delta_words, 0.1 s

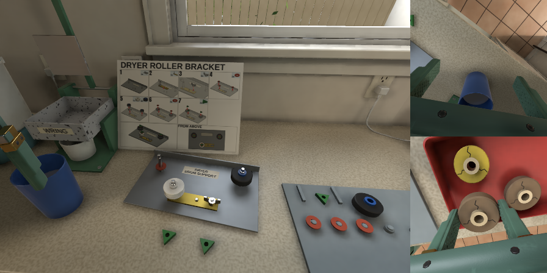R 769 363 160, 0 100 0, 100 0 -5, 57. L -293 206 161, 0 100 0, -95 0 -31, 110. Base. Head -18 36. Camera 1332, 0 59 81, 100 0 0

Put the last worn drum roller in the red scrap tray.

R down 4 near 1 close 10 L right 0
